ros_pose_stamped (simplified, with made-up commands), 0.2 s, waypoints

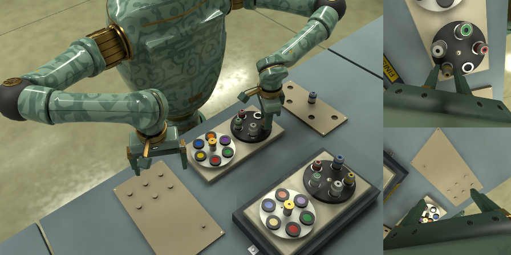R 431 -299 1042, 0 0 -100, -49 -87 0, 108. L 405 97 917, -1 -1 -100, -87 50 0, 36. Camera 936 -494 1764, -58 34 -74, 58 81 -8
right_pose: {position: {x: 0.4311, y: -0.2985, z: 1.0423}, orientation: {x: 0.967, y: -0.256, z: 0.000, w: 0.000}}
right_gripper: {position: 0.1079}
left_pose: {position: {x: 0.4048, y: 0.0967, z: 0.9166}, orientation: {x: 0.501, y: -0.865, z: 0.004, w: 0.005}}
left_gripper: {position: 0.0360}

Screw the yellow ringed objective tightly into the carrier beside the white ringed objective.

right_pose: {position: {x: 0.4310, y: -0.2986, z: 1.0424}, orientation: {x: 0.967, y: -0.256, z: 0.000, w: 0.000}}
left_pose: {position: {x: 0.4047, y: 0.0966, z: 0.9161}, orientation: {x: 0.501, y: -0.866, z: 0.004, w: 0.005}}
left_gripper: {position: 0.0315}
